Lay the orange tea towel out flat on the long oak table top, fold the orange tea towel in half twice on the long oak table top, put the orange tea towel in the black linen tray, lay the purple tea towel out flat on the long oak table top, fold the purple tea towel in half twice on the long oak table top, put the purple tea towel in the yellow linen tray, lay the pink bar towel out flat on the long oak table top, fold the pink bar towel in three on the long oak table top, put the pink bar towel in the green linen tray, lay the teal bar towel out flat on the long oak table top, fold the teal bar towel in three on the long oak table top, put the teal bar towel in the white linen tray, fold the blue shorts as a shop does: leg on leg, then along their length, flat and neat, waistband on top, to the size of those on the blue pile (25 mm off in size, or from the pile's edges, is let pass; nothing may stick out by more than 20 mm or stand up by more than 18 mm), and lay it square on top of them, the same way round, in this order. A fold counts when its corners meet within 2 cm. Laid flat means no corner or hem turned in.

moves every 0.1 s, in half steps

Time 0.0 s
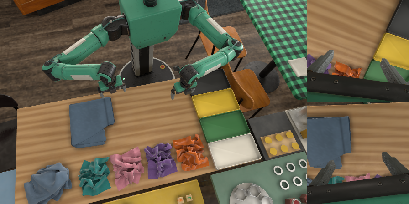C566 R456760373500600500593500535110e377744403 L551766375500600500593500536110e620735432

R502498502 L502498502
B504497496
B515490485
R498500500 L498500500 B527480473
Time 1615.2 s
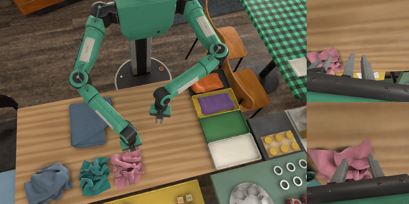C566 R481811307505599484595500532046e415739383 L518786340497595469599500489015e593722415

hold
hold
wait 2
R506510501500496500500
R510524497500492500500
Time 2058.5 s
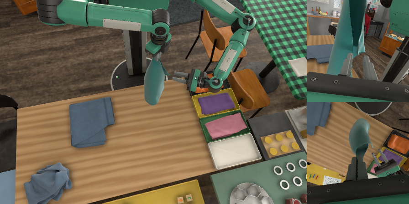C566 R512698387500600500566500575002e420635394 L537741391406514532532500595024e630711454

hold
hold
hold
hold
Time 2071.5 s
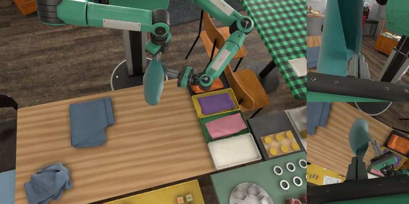C566 R512698387500600500566500575002e420635394 L526742398409514538539500592002e628713452

L498498502500500500497
hold
hold
L498498502500500500508
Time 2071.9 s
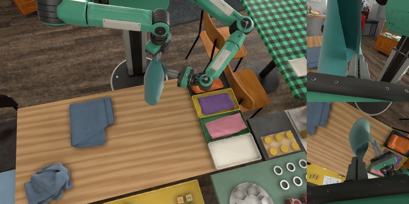C566 R512698387500600500566500575002e420635394 L526742398409514538539500592002e628713452

hold
hold
L498500502500500500504
hold
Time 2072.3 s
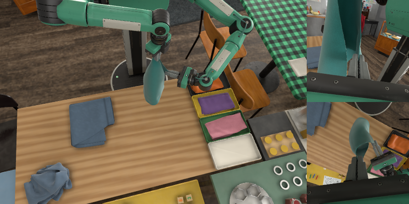C566 R512698387500600500566500575002e420635394 L526742398409514538539500592002e628713452

hold
hold
hold
hold
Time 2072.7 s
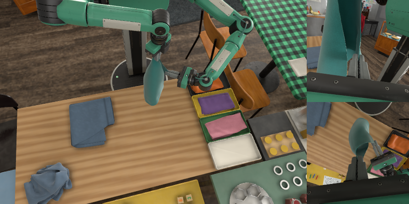C566 R512698387500600500566500575002e420635394 L526742398409514538539500592002e628713452

hold
hold
hold
R494500503500514500500 L500494502499496494500
R489502505500526500500 L504492502497490490500e513476507
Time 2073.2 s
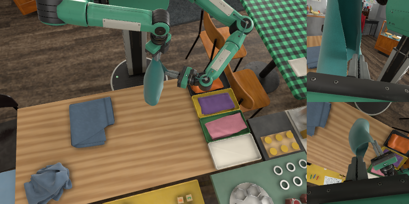C566 R512698387500600500569500572002e420635395 L526742398409515537538499593002e628713452

R489502505500530498500 L506490501497488490500
R489502505500530498500 L506490503497490490500
R488502503500532500500 L506490501497490490500
R488504503500532500500e497488506 L504492500497488490500
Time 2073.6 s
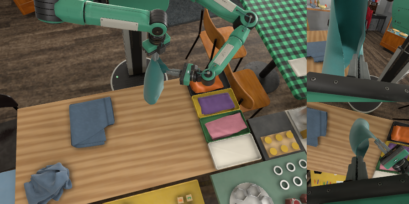C566 R510699388500600500584500554002e418634396 L528740398407523530530499595002e632707456

R488504503500530500500 L506490501497488490500
R489502505500530500500 L506490503497490490500
R489504505500532500500 L506492503497490488500
R490504503500532500500 L506490501497488488500
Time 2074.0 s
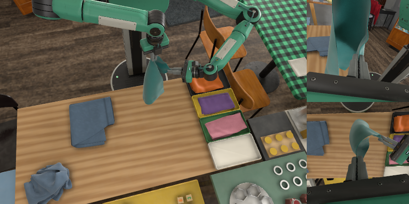C566 R508700388500600500594500534002e416631398 L530739398407531521522499598002e635703460

R490504503500530500500 L506490501495488489500
R487504505500530500500e497488508 L506490503497490490500
R487506507500530498500e493490509 L508488505497490488500
R487506509502530496500e487498505 L507484509499490486500
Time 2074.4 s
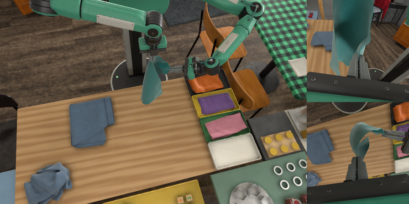C566 R507702389500600500599499511002e415629399 L532737398409539513514500599002e637698463

R485506509505530494500e484502502 L507480511500490484500
R485506507505530492500 L505480509500492484500
R487506509505530494500 L505482509500492484500
R487508509505530494500 L505482507500492484500
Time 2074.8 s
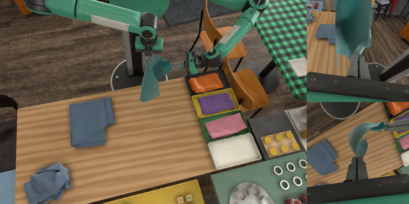C566 R504704390505600503599495489002e411628401 L533733399413550507507499600002e639691467

R487508509505530494500 L509482509500490484500
R487506507503530494500 L509480511500490484500
R489506509503530494500e485494507 L507480511500490484500
R489506509505530494500e485494509 L507480511500492484500
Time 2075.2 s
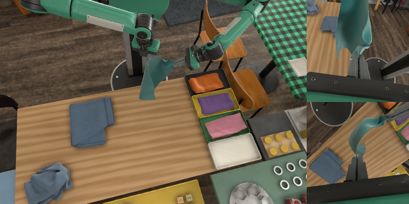C566 R502705391510599504594492467002e407628402 L536729401420559501500499600002e641684470

R487506509505530494500e485496507 L507482509500492484500
R487506507505528494500e483498506 L507482509499492486500
R487506507503528494500 L507482511499490486500
R487506509505530494500 L507484511500490484500
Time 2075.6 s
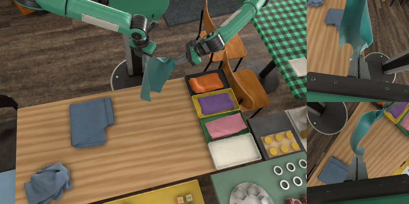C566 R500707393515599504584490447002e403626404 L538726403427568495493500600002e641678473

R489506509507530495500 L507482511502492484500
R489508509511526495500 L507484511506494484500
R489508509513526495500 L507484511506496484500
R489508509512526497500 L505484509506496484500e491468493
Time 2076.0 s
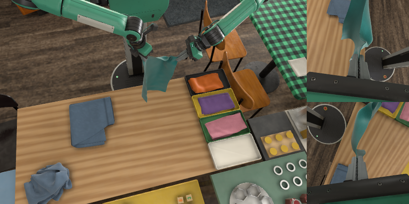C566 R498709394520598508571491430002e399627405 L540723405435576494488498599002e641672474

R489506509510526497500 L505484509506496484500e491466493
R489504509511526495500 L507484511506496484500
R489506509511526495500 L507484511505496486500
R489508509512526497500e488504503 L507484511505496486500
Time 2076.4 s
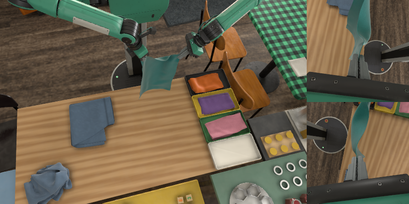C566 R496711396524596512555496417002e396628406 L542720406444583495485495599002e639665474

R489508507512524497500e488502503 L507484509506496484500
R489508507513526495500 L507484511506494484500
R489508507511526495500 L507484511506494484500
R489506509511526495500 L505484513506496484500
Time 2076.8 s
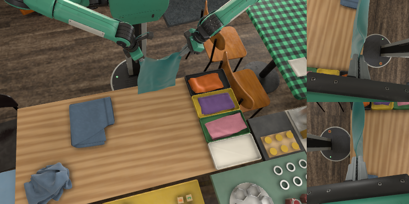C566 R494713397530594515538503408002e392628407 L544717408454589497480493598002e637660473

R489506509512526497500 L505484511505496486500
R489506509512524497500 L507486509505496486500
R495504506506514497500 L505490507
R498500504 L502494504502498496500
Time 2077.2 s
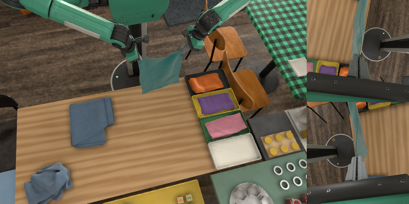C566 R493714398535592517524509403002e389629408 L545714409462592499477492597002e635656472

hold
L500500502500500500500
hold
L498498502
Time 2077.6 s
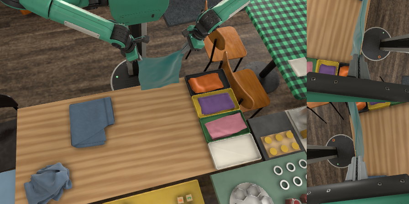C566 R493714398535592517523509403002e389629408 L545714410462593499477491597002e635656472

hold
R500498502
hold
hold
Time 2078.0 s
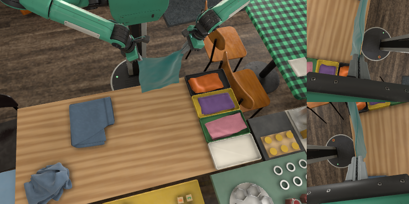C566 R493714398535592517524509403002e389629408 L545714409462593499477491597002e635656472

hold
hold
hold
hold
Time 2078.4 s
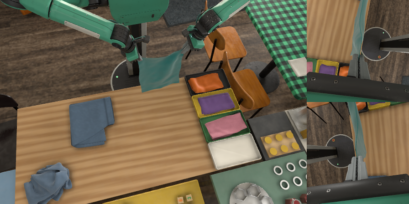C566 R493714398535592517524509403002e389629408 L545714409462593499477492597002e635656472

hold
hold
hold
hold
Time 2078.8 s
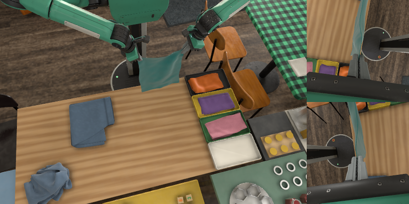C566 R493714398535592517524509403002e389629408 L545714409462593499477491597002e635656472

hold
hold
hold
R489504531504502502500 L491502533504500500500
R480508558510500505500e495492510 L486506565510500501500e506498519
